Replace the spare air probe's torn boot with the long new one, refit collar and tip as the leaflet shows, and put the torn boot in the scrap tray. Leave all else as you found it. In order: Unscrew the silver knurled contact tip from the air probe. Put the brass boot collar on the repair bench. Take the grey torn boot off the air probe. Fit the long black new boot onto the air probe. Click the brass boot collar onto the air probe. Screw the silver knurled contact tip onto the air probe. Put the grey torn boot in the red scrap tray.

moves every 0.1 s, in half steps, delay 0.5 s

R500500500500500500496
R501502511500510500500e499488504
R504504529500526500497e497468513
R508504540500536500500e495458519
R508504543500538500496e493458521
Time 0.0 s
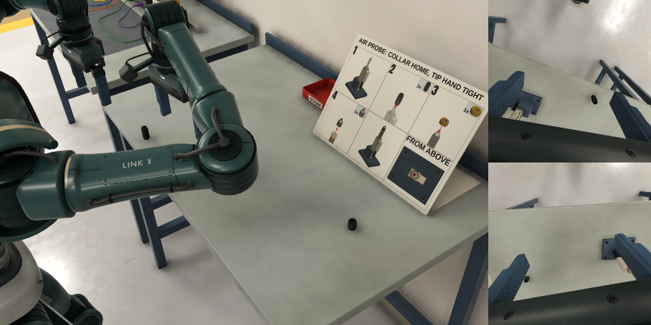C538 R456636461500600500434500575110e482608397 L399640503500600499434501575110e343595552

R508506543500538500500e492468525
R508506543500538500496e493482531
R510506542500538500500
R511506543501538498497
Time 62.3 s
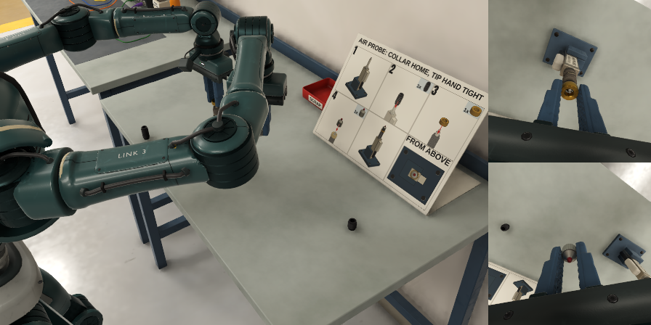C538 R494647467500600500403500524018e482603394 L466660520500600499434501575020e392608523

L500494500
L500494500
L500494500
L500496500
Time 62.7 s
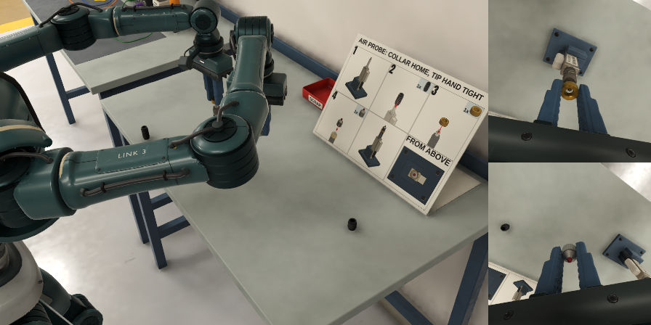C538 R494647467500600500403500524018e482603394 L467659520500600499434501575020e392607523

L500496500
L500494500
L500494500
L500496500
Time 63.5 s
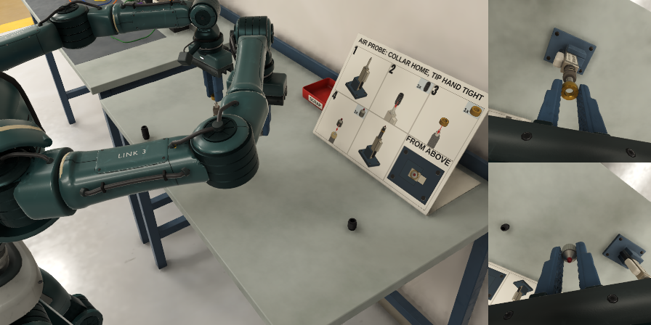C538 R494647467500600500403500524018e482603394 L467657520500600499434501575020e392606523

L471494520
L463494526
L457494527
L454498524
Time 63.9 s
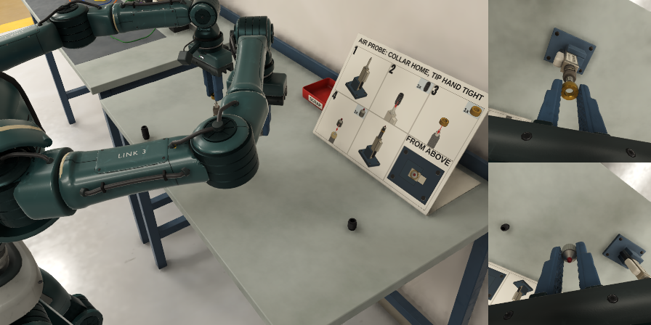C538 R494647467500600500403500524018e482603394 L466656520500600499434501575020e392606523

L452506523
L451516522
L448530522
L445540522
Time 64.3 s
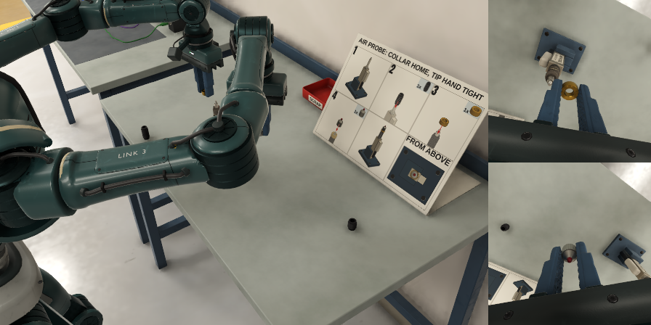C538 R494647467500600500403500524018e482603394 L460655525500600499434501575020e386604530

L447550521e446516534
L451556519
L460558514
L471558510
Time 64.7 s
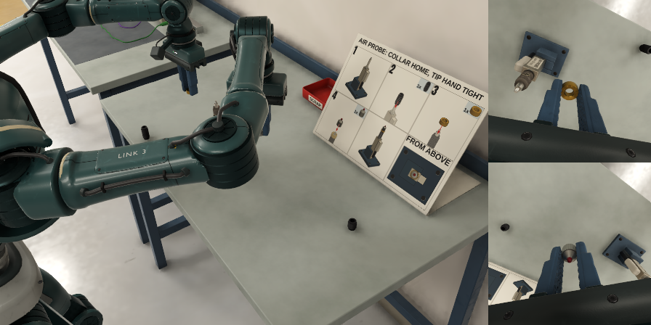C538 R494647467500600500403500524018e482603394 L449657529500600499434501575020e376605539

L482558506
L490560502
L494568501
L496574502
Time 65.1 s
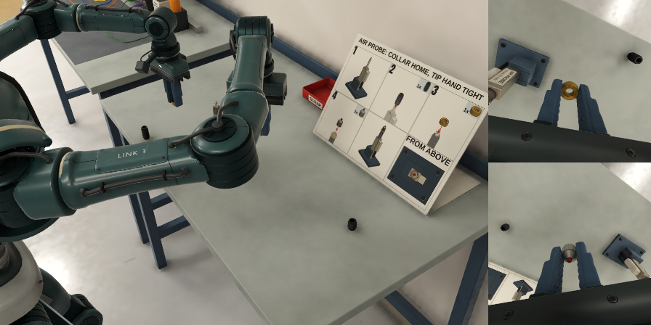C538 R494647467500600500403500524018e482603394 L438669534500600499434501575020e365609546

L496576502e501530496
L496572502e505528494
L497564500e499528494
L498554499e504528493
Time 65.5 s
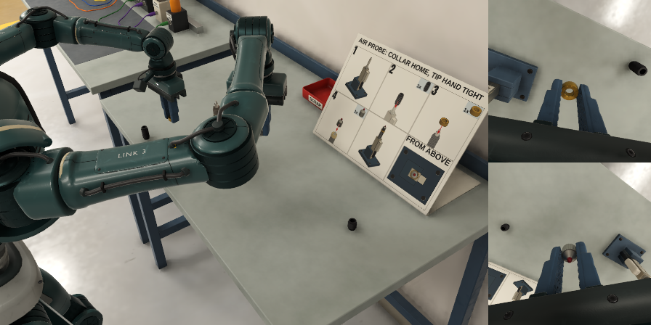C538 R494647467500600500403500524018e482603394 L434682535500600499434501575020e362616548

L498540499e502520494
L497526500e500512497
L499514502e498506499
hold
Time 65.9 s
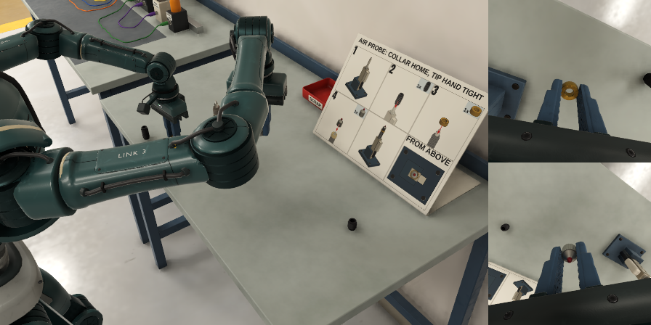C538 R494647467500600500403500524018e482603394 L433698535500600499434501575020e362623547

hold
hold
L500502500
L500504500
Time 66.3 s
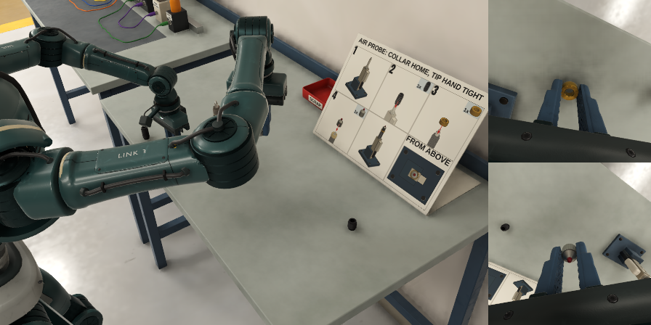C538 R494647467500600500403500524018e482603394 L433706535500600499434501575020e363628545

L500508500
L500510500
L500510500
L501506498
L501504498
hold
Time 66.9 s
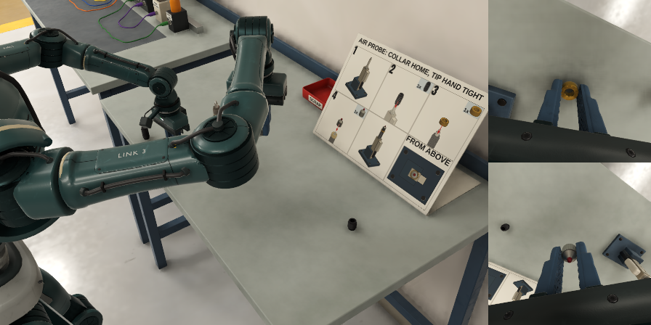C538 R494647467500600500403500524018e482603394 L433707535500600499434501575020e363628545

hold
L500500500500500500516
hold
hold
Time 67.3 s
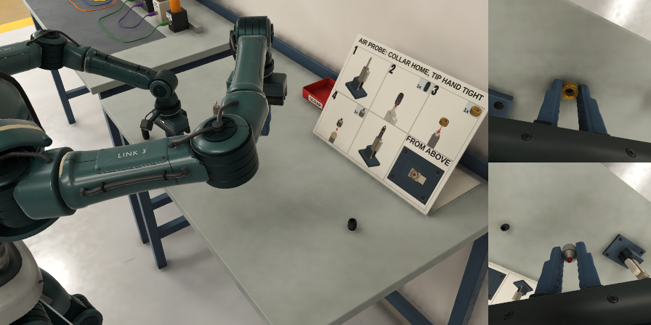C538 R494647467500600500403500524018e482603394 L433709535500600499434501575020e363629545

hold
hold
hold
L500490500
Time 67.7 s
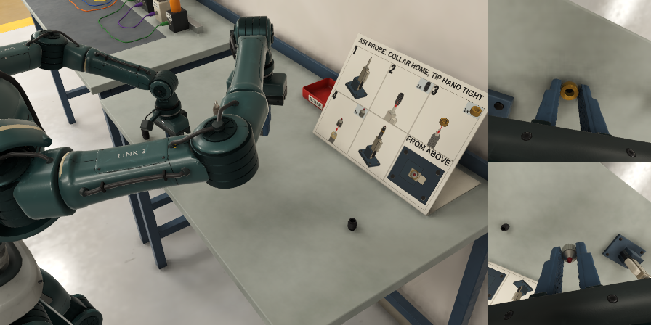C538 R494647467500600500403500524018e482603394 L433709535500600499434501575028e363629545

L498476499
L498462499
L499454502
L500444500
L501436498
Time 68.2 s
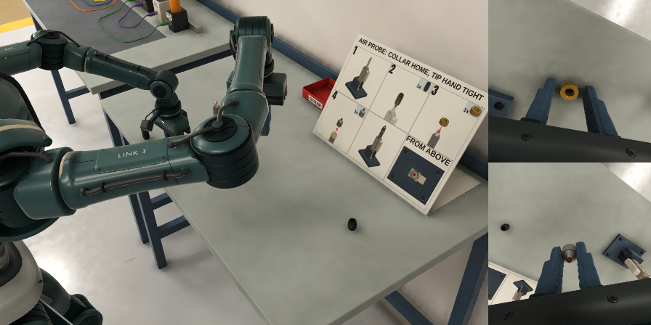C538 R494647467500600500403500524018e482603394 L433709535500600499434501575036e363629545

L504426498e496460507
L507420498e498454506
L510414498500500500500
L508414496
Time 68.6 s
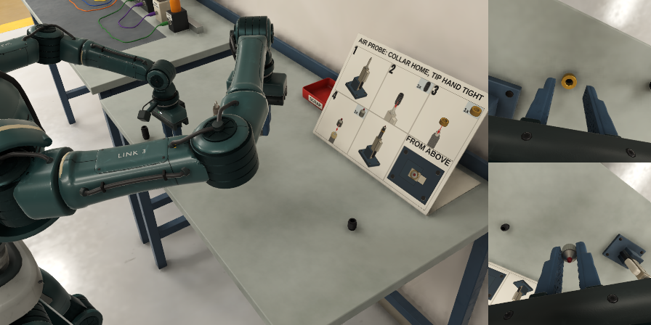C538 R494647467500600500403500524018e482603394 L433700535500600499434501575036e362626546

L511422496
L515430494
L529438487
L542446480
